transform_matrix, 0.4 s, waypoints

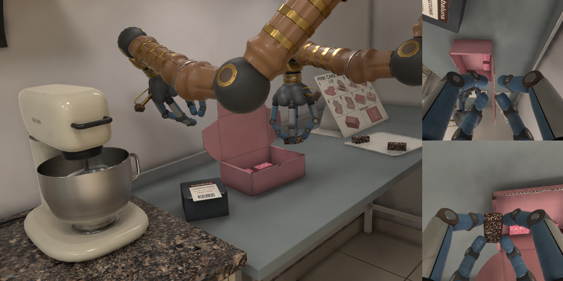R 530 -23 996, 0 -1 -100, 85 53 0, 45, tips 0 -33 179, 34 2 179, 1 32 177, -32 0 178. L 676 290 1113, -6 -57 -82, 76 50 -41, 32, tips 0 26 179, 25 0 179, 0 -26 179, -25 0 179. Base. Camera -216 995 1351, 73 -63 -27, -67 -74 -8
right matrix: -0.533 0.846 0.001 0.530 0.846 0.533 -0.007 -0.023 -0.006 -0.003 -1.000 0.996; gripper: 0.045; thumb: 0.000 -0.033 0.179; index: 0.034 0.002 0.179; middle: 0.001 0.032 0.177; ring: -0.032 0.000 0.178
left matrix: -0.646 0.761 -0.060 0.676 0.647 0.505 -0.571 0.290 -0.404 -0.408 -0.819 1.113; gripper: 0.032; thumb: 0.000 0.026 0.179; index: 0.025 0.000 0.179; middle: 0.000 -0.026 0.179; ring: -0.025 0.000 0.179
base: 0.000 0.000 0.000

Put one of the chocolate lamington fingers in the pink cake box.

right matrix: -0.625 0.781 0.003 0.561 0.781 0.625 -0.004 0.125 -0.005 -0.001 -1.000 0.971; gripper: 0.030; thumb: 0.000 -0.029 0.177; index: 0.027 -0.003 0.176; middle: 0.000 0.029 0.176; ring: -0.029 0.001 0.177
left matrix: -0.646 0.761 -0.060 0.676 0.648 0.505 -0.571 0.290 -0.404 -0.407 -0.819 1.113; index: 0.026 0.000 0.179; middle: 0.000 -0.025 0.179; ring: -0.026 0.000 0.179
